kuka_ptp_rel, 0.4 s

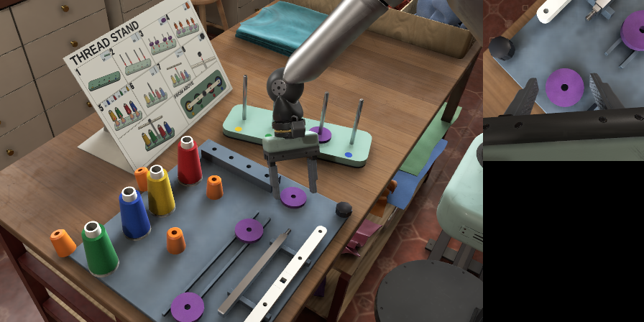R joints -19 42 15 102 27 51 52, 402 343 39, -41 34 -85, 65 76 0, 72. Torso joints 480. Base. Camera 98 969 762, 43 -60 -68, -81 -59 1

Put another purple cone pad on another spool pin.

PTP_REL {A1 -0.09, A2 1.44, A3 -0.03, A4 -0.36, A5 -0.21, A6 -0.69, A7 -0.80}
